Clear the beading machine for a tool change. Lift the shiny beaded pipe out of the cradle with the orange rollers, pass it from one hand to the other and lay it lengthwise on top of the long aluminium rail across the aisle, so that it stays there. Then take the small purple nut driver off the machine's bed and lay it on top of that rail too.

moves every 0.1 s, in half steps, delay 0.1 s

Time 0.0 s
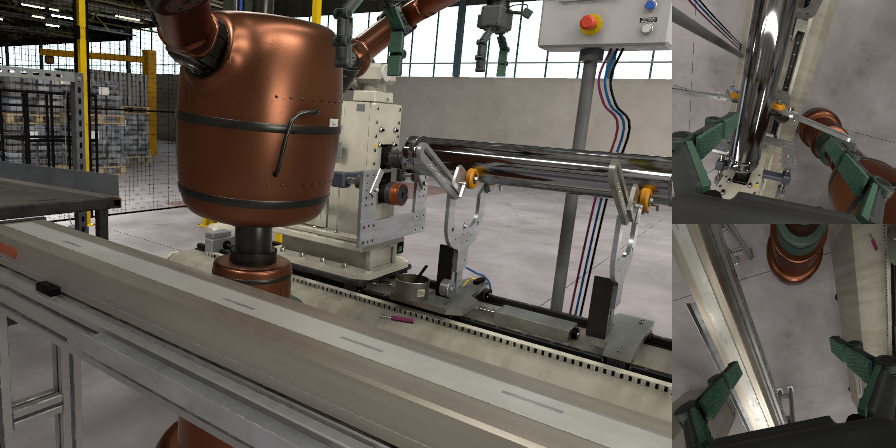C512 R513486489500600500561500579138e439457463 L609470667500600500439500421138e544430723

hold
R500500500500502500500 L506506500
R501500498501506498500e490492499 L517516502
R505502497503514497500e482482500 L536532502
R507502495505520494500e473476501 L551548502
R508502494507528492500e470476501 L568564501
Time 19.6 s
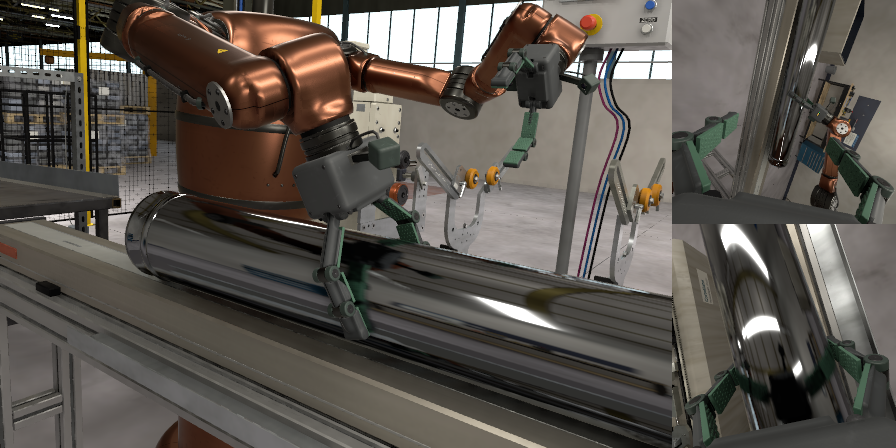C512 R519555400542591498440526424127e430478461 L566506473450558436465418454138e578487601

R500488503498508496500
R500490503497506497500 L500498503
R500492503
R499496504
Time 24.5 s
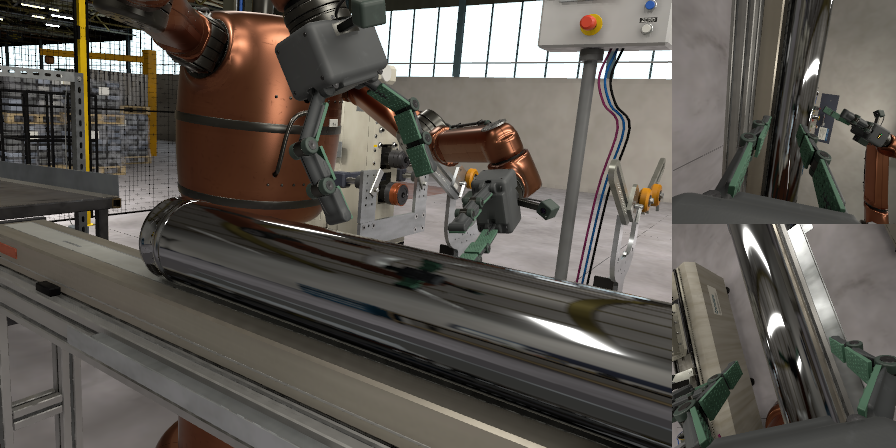C512 R515524394543590495436527428138e427465461 L549547449450530419472406483047e553515587

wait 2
L500500503498500499500
L500504503
L502508504496498499500
R500498503 L503514505494496500500
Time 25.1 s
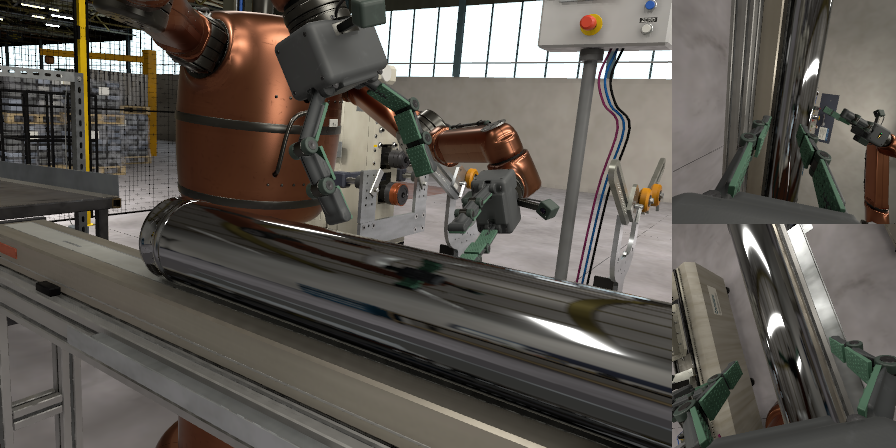C512 R515524394543590495436527428138e427465461 L549548449450530418471406483047e553515587

L506522508492494501500e500524518
L509530511490492502500e499532523
L512536513489490501500e495540527
L514544517486486501500e490554536
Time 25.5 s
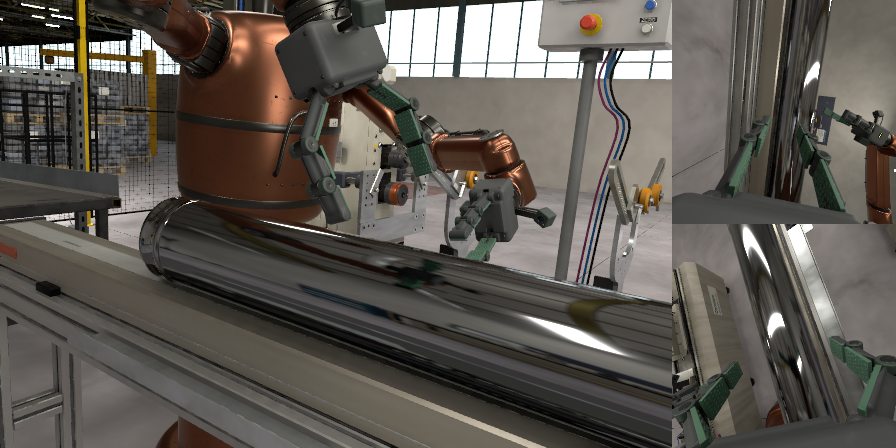C512 R515524394543590495436527428138e427464461 L550551450453526416472405486047e553519589

L517548523484484500500
L520554528482480500500
L525560535483478498500
L528566540483474498500
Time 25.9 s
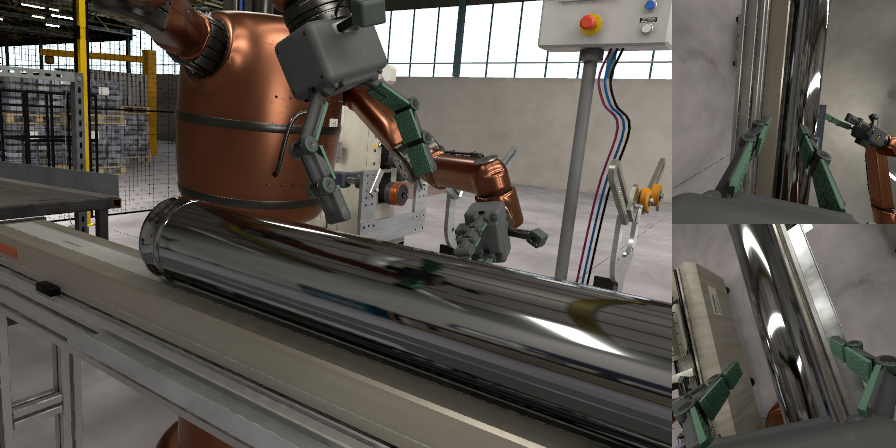C512 R515524394543590495436527428138e427464461 L553559453460518410473404492047e551529596

L532570549484470497500e468578568
L536576560485466495500e463580574
L541582572488464495500e456580581
L544588583490460494500e444580583
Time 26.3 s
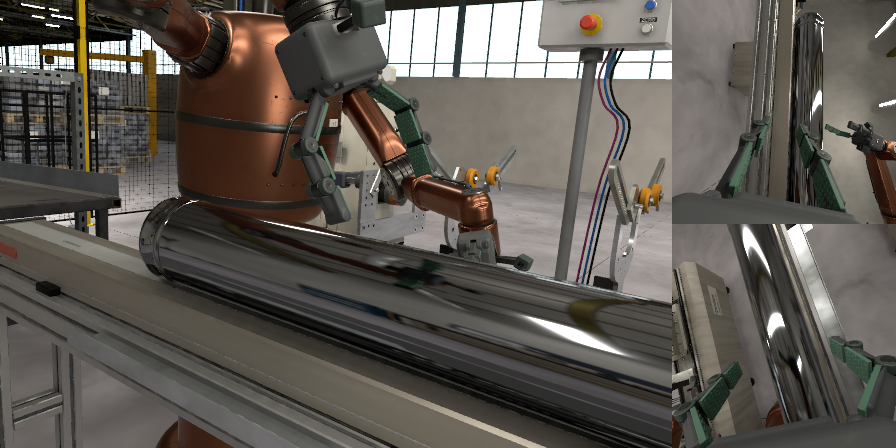C512 R515524394543590495436527428138e427464461 L559571461477510403472404497047e545542607

L545594595494458492500e435578587
L546598609497454492500e427574593
L546602624501452490500e421568598
L546606640505450488500e412562601
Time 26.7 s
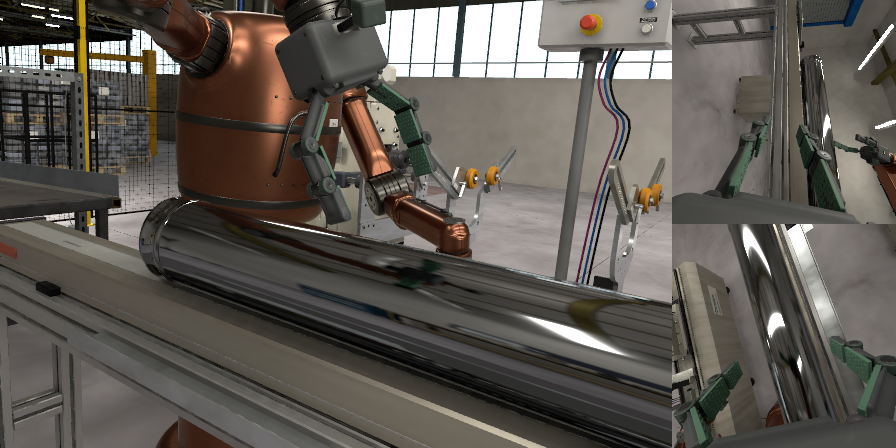C512 R515524394543590495436527428138e427464461 L568589479505506400469405492047e533558627

L542608653510448488500e404556602
L538610667516448487500e398548602
L532608681522446487500e393538603
L524606695527448487500e387528603
